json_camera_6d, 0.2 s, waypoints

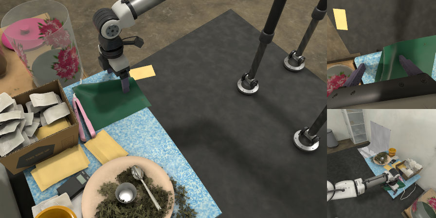R -152 -99 972, 0 59 81, 57 66 -49, 95. Camera 737, -1 -59 -81
{"arm": {"position": [-0.152, -0.099, 0.972], "rotation": [0.823, -0.458, 0.337, 0.569, 0.662, -0.488], "gripper": 0.095}}

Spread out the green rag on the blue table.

{"arm": {"position": [-0.152, -0.098, 0.973], "rotation": [0.822, -0.459, 0.336, 0.569, 0.666, -0.482], "gripper": 0.095}}
